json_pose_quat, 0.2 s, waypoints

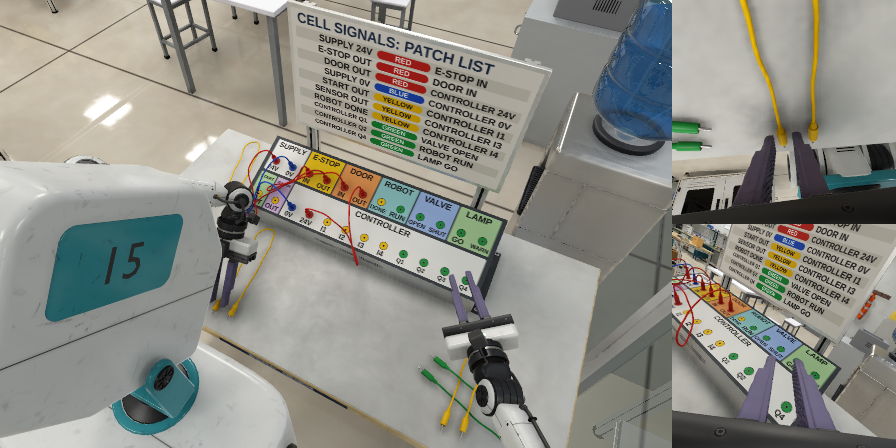R 571 -282 172, 85 49 -17, 52 -80 29, 23. L 347 219 25, -62 -7 -78, 11 -99 0, 23. Base. Camera 15 -272 981, 55 29 -79, 47 -88 0
{"right": {"position": [0.571, -0.282, 0.172], "rotation": [0.075, -0.702, -0.305, -0.639], "gripper": 0.023}, "left": {"position": [0.347, 0.219, 0.025], "rotation": [0.018, 0.942, 0.054, -0.330], "gripper": 0.023}, "base": [0.000, 0.000, 0.000]}

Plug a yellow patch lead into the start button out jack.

{"left": {"position": [0.347, 0.219, 0.019], "rotation": [0.018, 0.943, 0.053, -0.329], "gripper": 0.022}}
